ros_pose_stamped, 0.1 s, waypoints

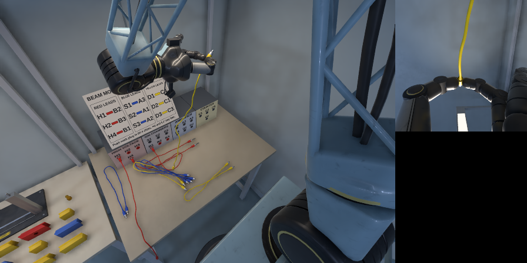R 553 -161 678, 2 -98 -21, 100 2 0, 5, tips 0 -17 159, 30 120 161, 0 12 162, -30 126 155. Camera 142 217 952, 51 -42 -75, -64 -77 0
pose: {position: {x: 0.5526, y: -0.1607, z: 0.6777}, orientation: {x: 0.543, y: 0.556, z: -0.439, w: 0.451}}
gripper: {position: 0.0054}
thumb: {thumb_x: 0.0000, thumb_y: -0.0168, thumb_z: 0.1588}
index: {index_x: 0.0303, index_y: 0.1200, index_z: 0.1611}
middle: {middle_x: 0.0000, middle_y: 0.0119, middle_z: 0.1618}
ring: {ring_x: -0.0303, ring_y: 0.1263, ring_z: 0.1554}

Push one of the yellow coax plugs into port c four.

pose: {position: {x: 0.5494, y: -0.1646, z: 0.7495}, orientation: {x: 0.542, y: 0.554, z: -0.441, w: 0.453}}
gripper: {position: 0.0000}
thumb: {thumb_x: 0.0000, thumb_y: 0.0003, thumb_z: 0.1475}
index: {index_x: 0.0303, index_y: 0.1259, index_z: 0.1554}
middle: {middle_x: 0.0000, middle_y: -0.0143, middle_z: 0.1428}
ring: {ring_x: -0.0303, ring_y: 0.1265, ring_z: 0.1558}
